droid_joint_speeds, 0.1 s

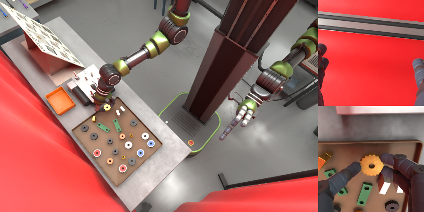R joints 12 3 79 10 -44 163, 533 -307 901, -1 -1 -100, -100 1 1, 29, tips 0 -24 145, 12 22 146, -12 22 146. L joints -6 -55 140 -10 -31 12, 360 215 1216, 100 0 7, 7 0 -100, 126, tips 0 75 145, 12 -74 147, -12 -74 147. Torso joints 840. Base. Camera 723 144 1857, -36 -24 -90, -67 74 7

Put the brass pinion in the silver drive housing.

[0.04, -0.08, 0.72, -0.05, -0.64, 0.08, 0.89, 0.000, 0.000, 0.000, 0.000, 0.000, 0.000, 0.000, 0.000, 0.000, -0.01, 0.00, 0.00, -0.01, -0.01, 0.02, 0.00, 0.000, 0.000, 0.000, 0.000, 0.000, 0.000, 0.000, 0.000, 0.000, 0.000, 0.000, 0.000, 0.00]
